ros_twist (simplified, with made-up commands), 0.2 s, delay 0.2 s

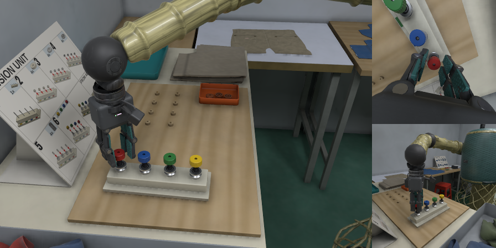R 791 354 905, 0 0 -100, 45 89 0, 37. Base. Camera 374 843 1426, 36 -73 -58, -90 -44 0

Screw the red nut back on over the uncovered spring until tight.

twist: {linear: {x: -0.022, y: -0.018, z: 0.109}, angular: {x: 0.00, y: 0.00, z: 0.00}}
gripper: {position: 0.077}
cmd_vel: {linear: {x: 0.000, y: 0.000}, angular: {z: 0.00}}
